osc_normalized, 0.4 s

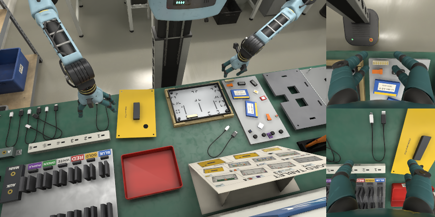R 358 -421 941, 0 0 -100, 0 100 0, 112, tips 19 -66 131, 19 66 131, -19 66 131, -19 -66 131. L 204 248 867, -21 -1 -98, -1 100 0, 54, tips 19 35 131, 19 -35 131, -19 -35 131, -19 35 131. Base. Camera 801 -274 1631, -49 14 -86, 20 98 5

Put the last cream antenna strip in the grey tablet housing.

[0.000, 0.000, 0.000, 0.000, 0.000, 0.000, -1.00, 0.000, 0.000, 0.000, 0.000, 0.000, 0.000, 0.000, 0.000, 0.000, 0.000, 0.000, 0.000, 0.008, 0.007, -0.074, 0.003, -0.006, -0.007, 0.03, 0.000, 0.000, 0.000, 0.000, 0.000, 0.000, 0.000, 0.000, 0.000, 0.000, 0.000, 0.000, 0.000, 0.000, 0.000]
